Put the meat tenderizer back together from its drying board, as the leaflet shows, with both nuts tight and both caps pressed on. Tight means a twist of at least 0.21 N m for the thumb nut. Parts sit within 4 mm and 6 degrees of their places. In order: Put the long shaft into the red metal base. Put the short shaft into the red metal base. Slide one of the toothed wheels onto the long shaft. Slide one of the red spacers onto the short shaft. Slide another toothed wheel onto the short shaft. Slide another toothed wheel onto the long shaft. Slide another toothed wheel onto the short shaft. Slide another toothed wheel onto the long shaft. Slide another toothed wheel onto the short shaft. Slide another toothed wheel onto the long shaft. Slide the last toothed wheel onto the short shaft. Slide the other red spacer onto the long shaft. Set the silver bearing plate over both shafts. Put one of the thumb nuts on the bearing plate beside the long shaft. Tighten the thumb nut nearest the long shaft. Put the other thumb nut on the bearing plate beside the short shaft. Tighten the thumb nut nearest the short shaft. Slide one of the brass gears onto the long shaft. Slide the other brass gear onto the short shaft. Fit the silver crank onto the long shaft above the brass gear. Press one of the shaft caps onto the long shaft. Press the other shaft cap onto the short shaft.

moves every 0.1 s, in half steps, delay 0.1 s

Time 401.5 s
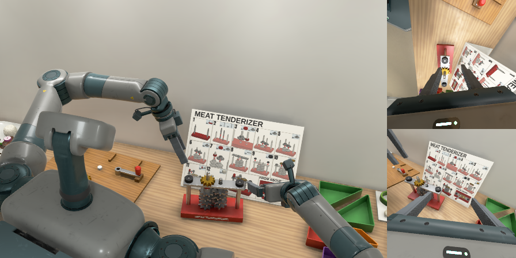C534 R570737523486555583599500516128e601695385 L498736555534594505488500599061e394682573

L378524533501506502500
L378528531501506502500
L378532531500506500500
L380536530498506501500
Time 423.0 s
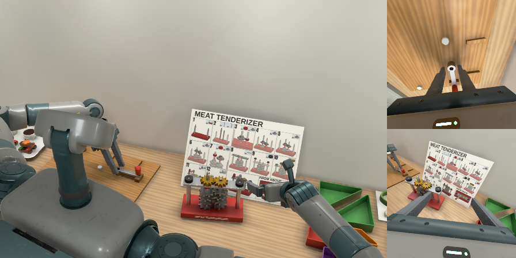C534 R569737523486555583599500516128e601694385 L437785593532594487536500593039e342709560

L502514499
L499510498
hold
hold
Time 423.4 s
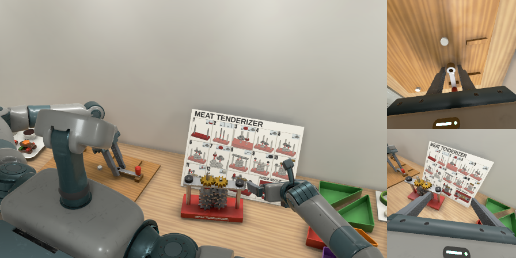C534 R570737523486555583599500516128e601694385 L438788593532594487536500593039e343710561

hold
hold
L499498498502502499460
hold
hold
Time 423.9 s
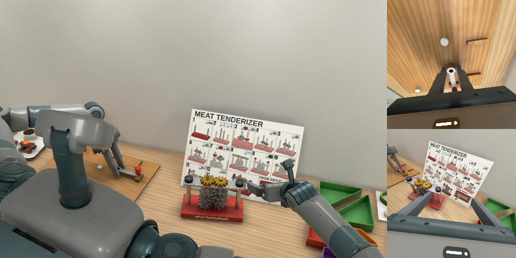C534 R570737523486555583599500516128e601694385 L438788593532594487536500593026e343710560

L498498499500500500500
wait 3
L500496500
L498494501
L498486501
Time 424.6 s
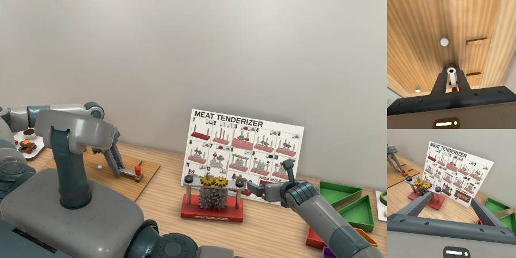C534 R570737523486555583599500516128e601694385 L437788593532594488537500593026e342710560

L498478499
L499464498
L499454496e501478504
L502440493500502500500
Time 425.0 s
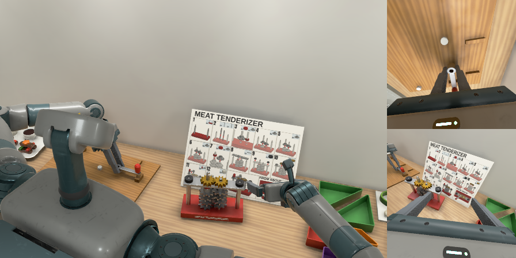C534 R569737523486555583599500516128e601694385 L437785593531594488536500593026e342709560

L506432490500506500500
L511428487500512500500
L520430482500518500500
L532434479500526500500
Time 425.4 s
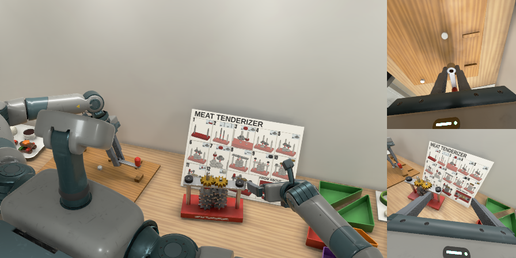C534 R569737523486555583599500516128e601695385 L438775592531594487540500592026e342705561

L539438475500532500500
L547442473500538500500
L550446472498542501500
L552450470498546501500
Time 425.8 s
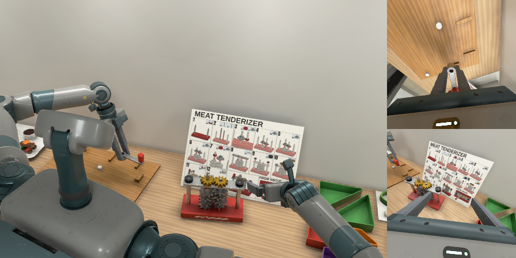C534 R570737523486555583599500516128e601695385 L444765588528594482555500584026e347702564

L553452467500546500500
L553454467500548500500
L553454467499546498500e575478524
Re501496504 L551452466499548498500
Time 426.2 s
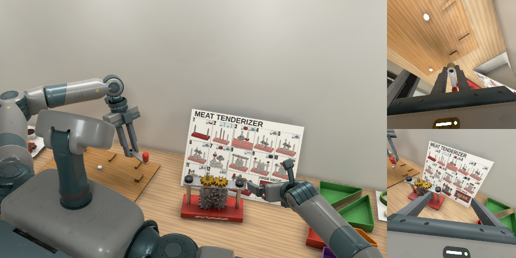C534 R570737523486555583599500516128e601695385 L453758584522594475574500567026e358700568

L550452464500546500500
L548454464500546500500
L551452466500546500500
L551452466500548500500e582474513
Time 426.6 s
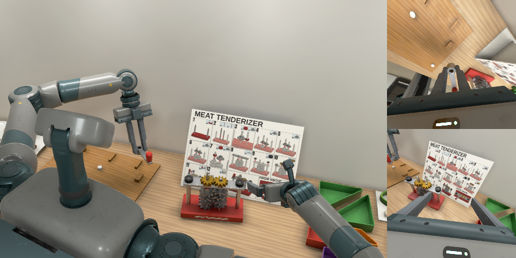C534 R570737523486555583599500516128e601694385 L461751579515594470589500546026e369697571

L549454466500548500500
L549454466500546500500
L548456464500546500500
L551456466500546500500
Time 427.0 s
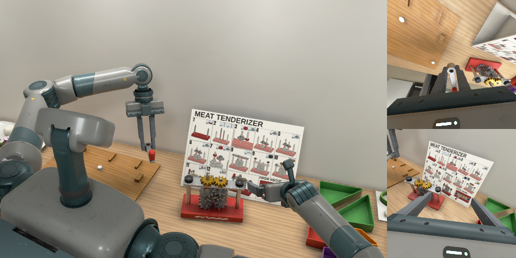C534 R570737523486555583599500516128e601694385 L469744574507594467597500522026e381693573

L552454470500548500500
L552454471500546500500
L554456469500546500500e591460492
L557460464500544500500e588442487
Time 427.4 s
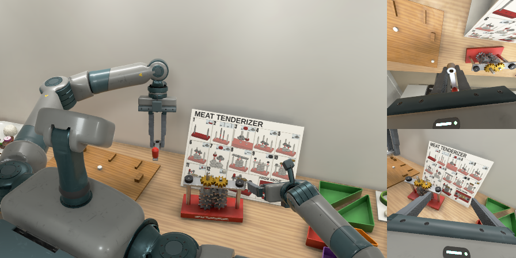C534 R570737523486555583599500516128e601694385 L477737569499594466600500497026e395689573

L560466461499540498500e588430481
L564474460499536498500
L570480461499534498500
L576486459500532500500
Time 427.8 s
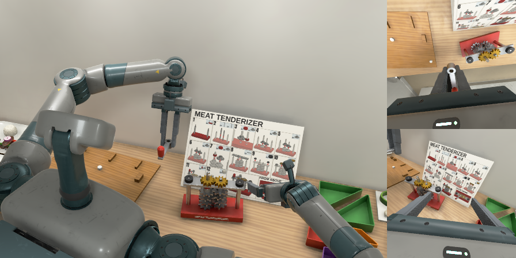C534 R570737523486555583599500516128e601695385 L487732563491594467597500475026e408680571

L581492454500530500500e606478470
L585496453500526500500e608470463
L587496452502526499500
L585500454501524498500
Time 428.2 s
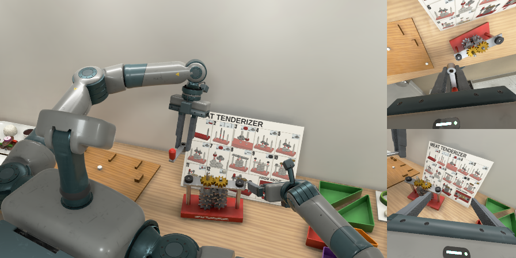C534 R570737523486555583599500516128e601695385 L500731557486594469592501460026e424676567

L582502457501524498500
L573508462499522498500
L561512465500520500500
L548520471500516500500
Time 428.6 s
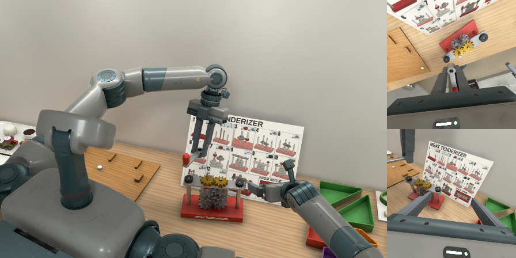C534 R570737523486555583599500516128e601695385 L513732551482594471586500448026e439675560

L536526474
L524534481499506498500
L513536488
L505534495500502500500
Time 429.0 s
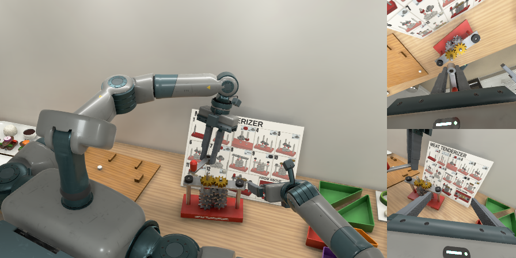C534 R570737523486555583599500516128e601695385 L519737547481594472582500443026e448677556

L501530496500502500500
L499522496
L498514499
L496506499
